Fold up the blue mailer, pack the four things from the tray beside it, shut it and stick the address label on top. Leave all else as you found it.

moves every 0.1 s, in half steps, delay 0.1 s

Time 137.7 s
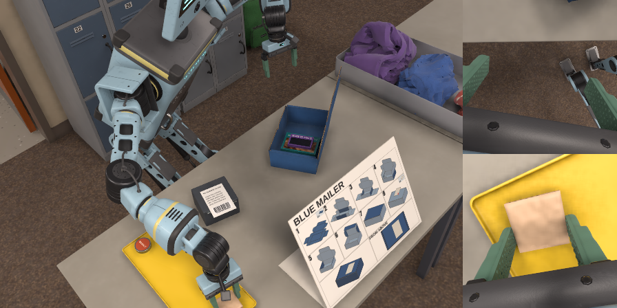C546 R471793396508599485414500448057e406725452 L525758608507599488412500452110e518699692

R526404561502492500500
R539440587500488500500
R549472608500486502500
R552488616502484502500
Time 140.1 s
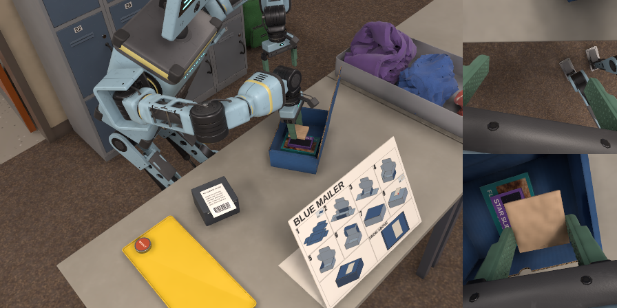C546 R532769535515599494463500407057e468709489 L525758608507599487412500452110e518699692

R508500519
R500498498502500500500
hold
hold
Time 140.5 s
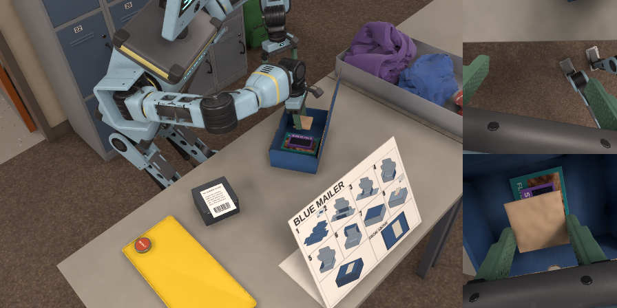C546 R537770547516599495468500405057e472710496 L525758608507599487412500452110e518699692

R500536500
R500570500
R500582500
R500574500
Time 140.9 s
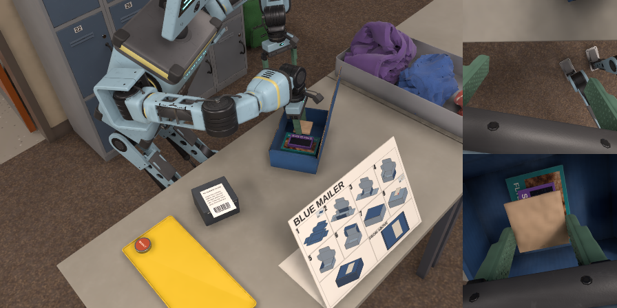C546 R537778547516599495468500405057e473714496 L525758608507599487412500452110e518699692

R500558500
R500536500
R498518500
R498506500500500500515
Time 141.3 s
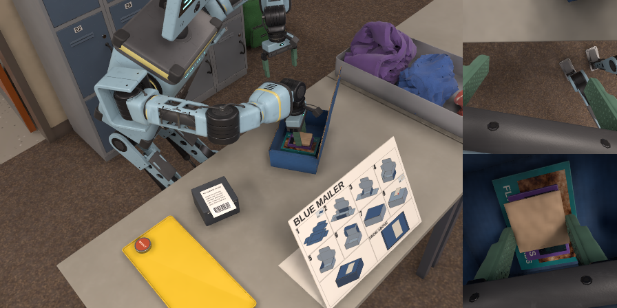C546 R537791547516599495468500405057e474721496 L525758608507599487412500452110e518699692

hold
hold
R500500500500500500496
hold
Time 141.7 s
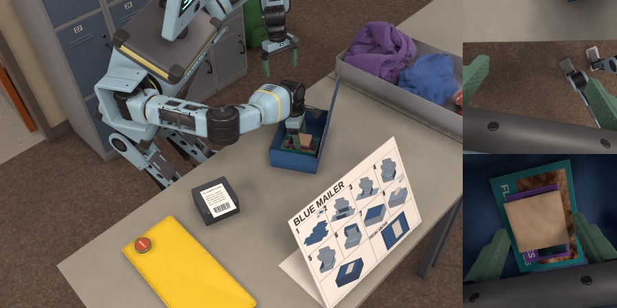C546 R537791547516599495468500405072e474721496 L525758608507599487412500452110e518699692

hold
R500492500e500490500
R502446498e496466498
R498398496e491444493
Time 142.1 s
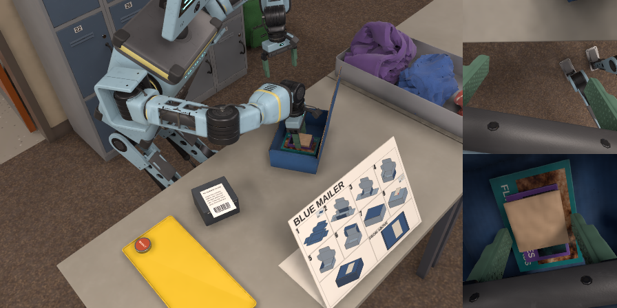C546 R537791547516599495468500405068e474721496 L525758608507599487412500452110e518699692

R484386476500502500500e478438476
R467404454502504502505e462446456
R452440425502506502500
R435478405502508504503
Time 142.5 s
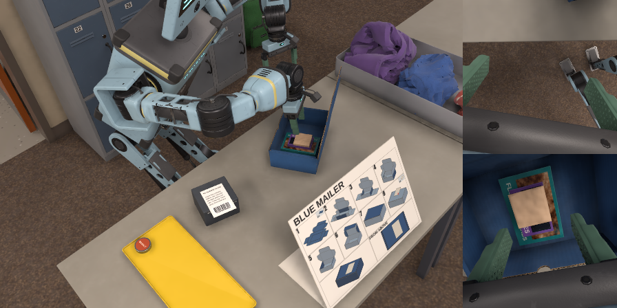C546 R534769542516599495466501406069e469708490 L525758608507599487412500452110e518699692

R428496396502508504500
R428500396502508504500
R429502394502510504500
R429502394504510504504e401506431
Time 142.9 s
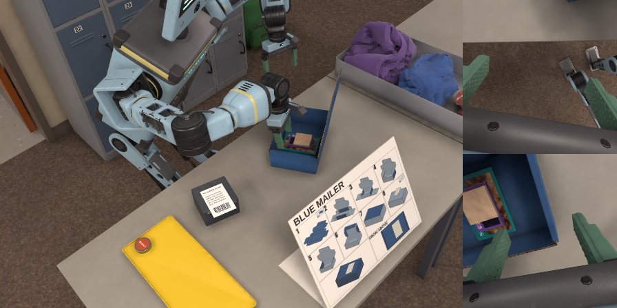C546 R519766520513599496461501408072e452707472 L525758608507599487412500452110e518699692

R428502398504508504500e403508444
R424502400502508504500e398508451
R415504411502510504500
R404506422502510504504
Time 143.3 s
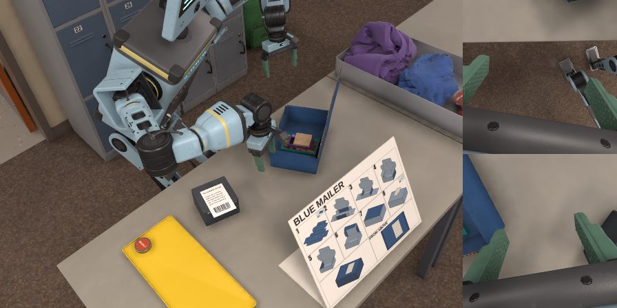C546 R503766496511599497455502411076e430709458 L525758608507599487412500452110e518699692

R392510437502508504500
R385510448502508504500
R382510454502510504500
R384510458502510504503
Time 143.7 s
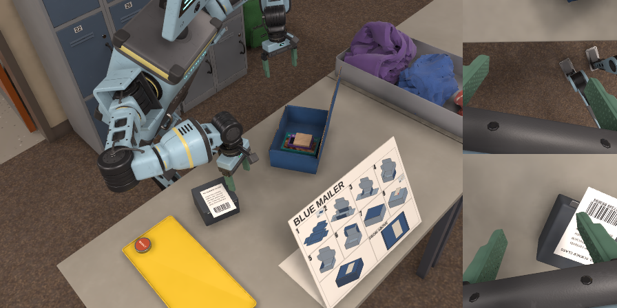C546 R480767481508600498448502414080e403715452 L525758608507599487412500452110e518699692

R382512456500508504500
R382512456499508506500
R382512456501510506500
R384512456502510504504e386544553
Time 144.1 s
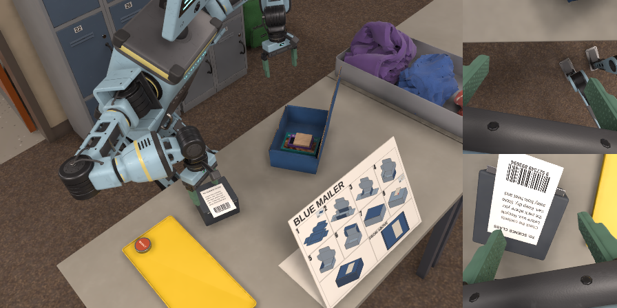C546 R454770471506600498442502418083e375723456 L525758608507599487412500452110e518699692

R382510456502508504500e393548561
R382510456502508504500e400548570
R384512456502510504500e408526575
R384512456502510504503e414490577
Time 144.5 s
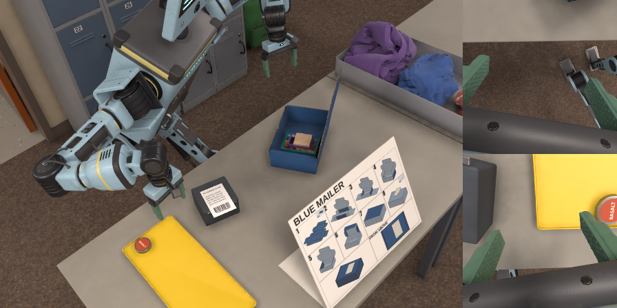C546 R427772461503600499437501422087e350734469 L525758608507599487412500452110e518699692

R382510456501508506500e421466578 Le500502502
R390506458500508504500e438470572
R434504473
R479502490500502502500
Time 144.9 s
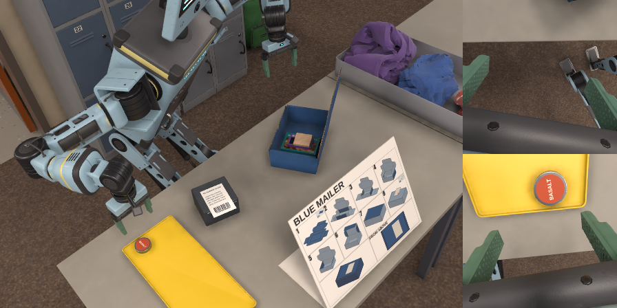C546 R402774452500600501432501427090e333730486 L525758608507599487412500452110e518699692

hold
hold
hold
hold
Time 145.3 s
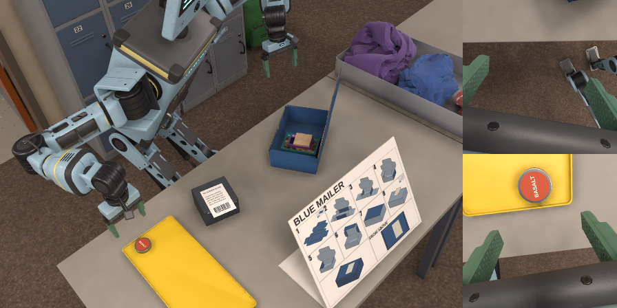C546 R399775450500600501431500427090e332729488 L525758608507599487412500452110e518699692

R515534488500500500484
R527570477500500500475
R526584479e519504474
R520580484e518512478
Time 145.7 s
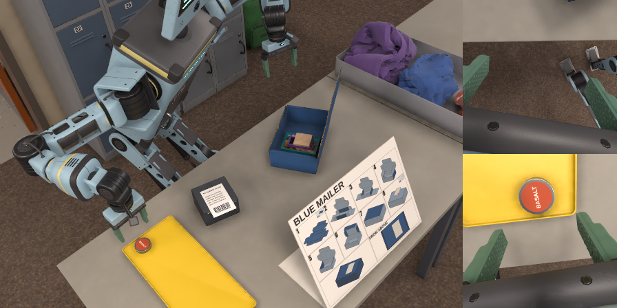C546 R402782448499600501431500427073e334729485 L525758608507599487412500452110e518699692

R511562491
R502544498
R500522500
hold
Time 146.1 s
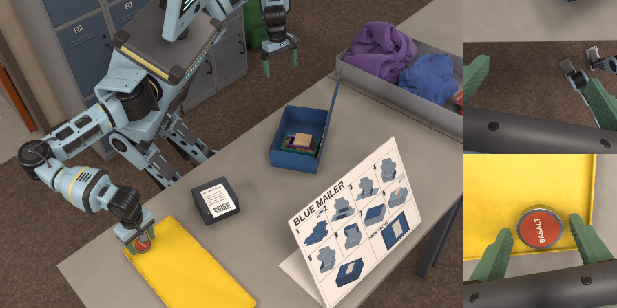C546 R405797446499600501431500427065e337730481 L525758608507599487412500452110e518699692

hold
R500500500500500500490
hold
hold
